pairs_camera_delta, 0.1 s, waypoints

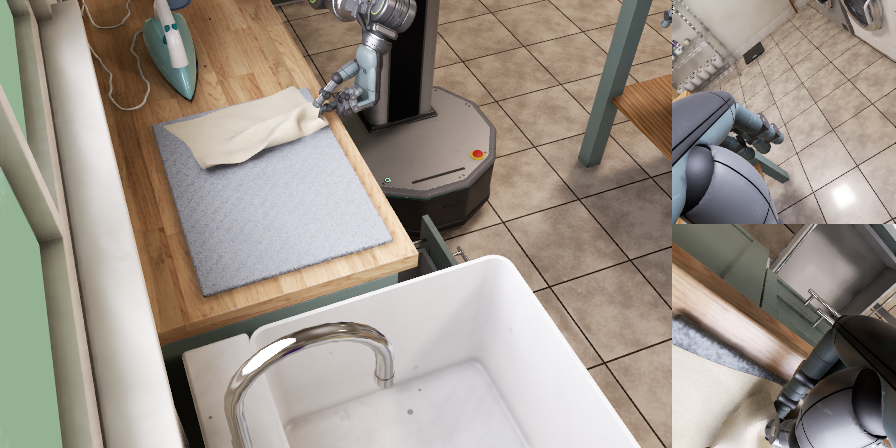R -30 -253 1559, -83 55 -6, 38 64 67, 0, tips 17 45 148, 19 64 150, 8 53 82, -12 47 71, -26 48 64. L 731 -387 1518, 3 68 74, -34 -68 64, 114, tips 18 13 147, 25 -124 148, 5 -124 149, -15 -125 145, -33 -123 122. Camera 1879, -3 -68 -73

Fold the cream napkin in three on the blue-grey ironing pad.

R: position x=+0 y=+0 z=-1 rotation rx=+0.1 ry=+0.0 rz=-0.1 grip=+4 thumb thumb_x=+1 thumb_y=-4 thumb_z=+0 index index_x=-2 index_y=+12 index_z=+0 middle middle_x=+0 middle_y=-1 middle_z=+6 ring ring_x=-1 ring_y=+1 ring_z=+6 little little_x=+1 little_y=-1 little_z=+6 | L: position x=+0 y=+0 z=+0
